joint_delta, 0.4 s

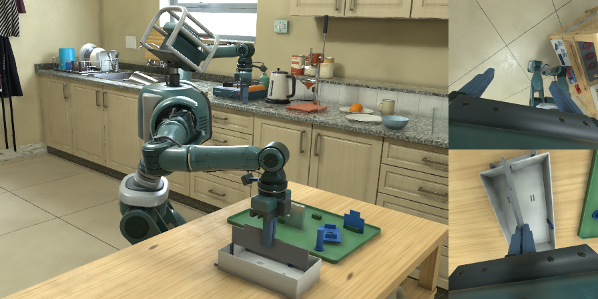R joints 104 101 -95 78 -95 98 17, 278 -672 92, -1 0 -100, 65 76 -1, 2. L joints 2 121 24 117 129 -95 35, 316 333 270, 0 0 -100, 0 -100 0, 110. Torso joints 355. Base. Camera 90 -1708 599, 7 96 -26, 100 -6 3

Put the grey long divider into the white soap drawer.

R481507472503516452494498 B500500500
